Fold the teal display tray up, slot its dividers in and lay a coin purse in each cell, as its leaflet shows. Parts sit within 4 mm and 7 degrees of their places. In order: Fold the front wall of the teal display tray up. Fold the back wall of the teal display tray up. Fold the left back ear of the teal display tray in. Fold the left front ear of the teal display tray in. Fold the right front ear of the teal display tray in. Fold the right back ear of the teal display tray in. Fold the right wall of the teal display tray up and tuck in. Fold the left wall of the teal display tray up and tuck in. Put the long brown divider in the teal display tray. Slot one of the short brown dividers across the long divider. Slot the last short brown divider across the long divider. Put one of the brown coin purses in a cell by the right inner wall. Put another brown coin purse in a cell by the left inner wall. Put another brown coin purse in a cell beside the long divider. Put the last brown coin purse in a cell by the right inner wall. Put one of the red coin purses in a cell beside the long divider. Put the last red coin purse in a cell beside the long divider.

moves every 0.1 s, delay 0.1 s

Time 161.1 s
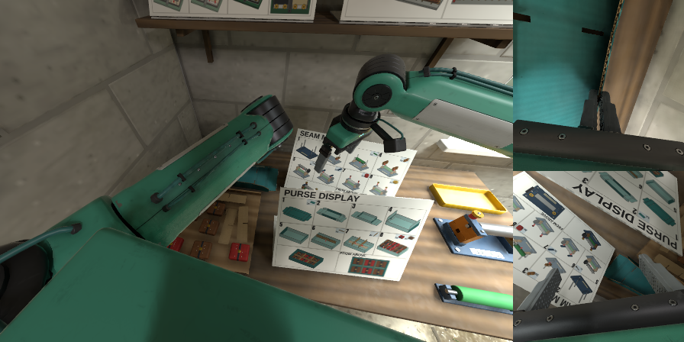C549 R555588332502599514416509447110e635548282 L462665405511577562513437576005e506556329 E517549

hold
hold
hold
L498509496
L498510496
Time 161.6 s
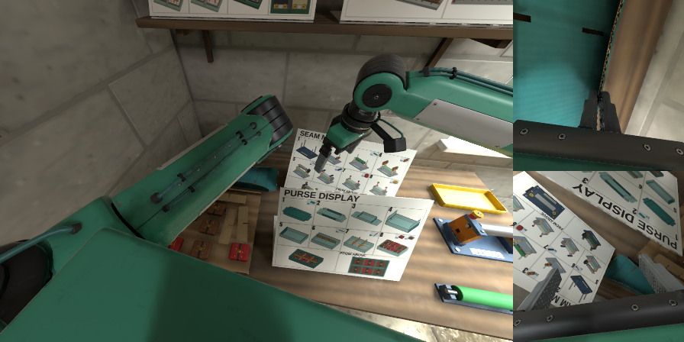C549 R555588332502599514416509447110e635548282 L462665405511577562513437576005e506556329 E517549

L498511496
hold
hold
L498510496
L498510496497500501508
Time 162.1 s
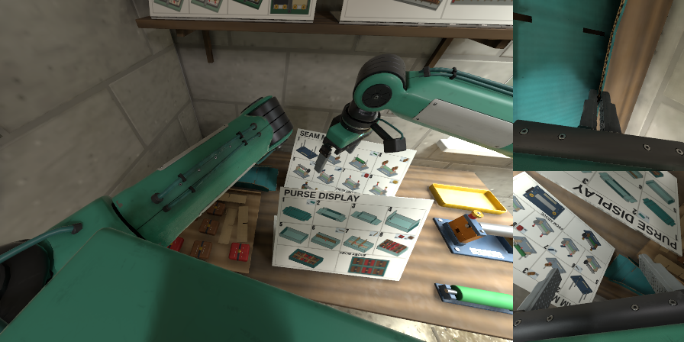C549 R555588333502599514416509447110e635548283 L462666406511577563513436576005e506557329 E517549

hold
hold
hold
hold
hold
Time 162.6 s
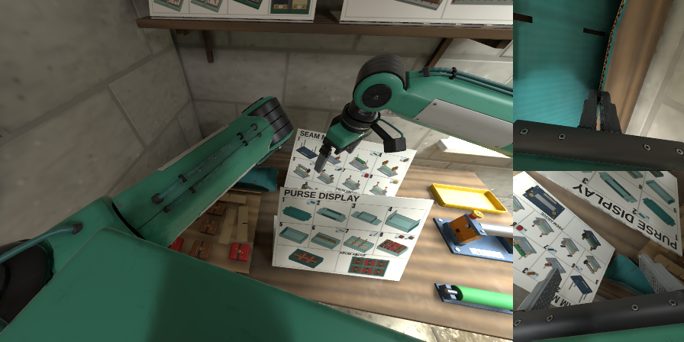C549 R555588333502599514416509447110e635548282 L462666405511577563513436576005e506557329 E517549

hold
hold
hold
hold
hold
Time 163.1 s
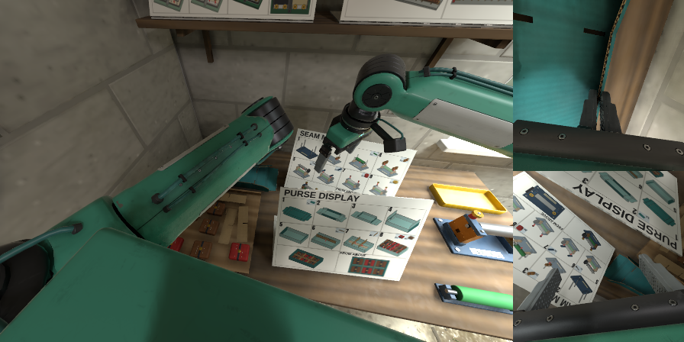C549 R555588333502599514416509447110e635548282 L462666405511577563513436576006e506557329 E517549

hold
hold
hold
hold
hold
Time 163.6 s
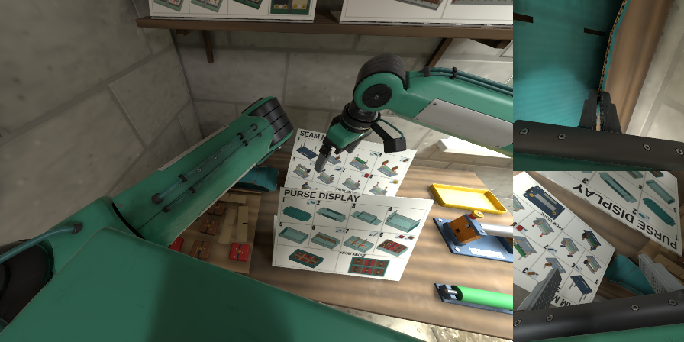C549 R555588333502599514416509447110e635548282 L462666405511577563513436576006e506557329 E517549

hold
hold
hold
hold
hold
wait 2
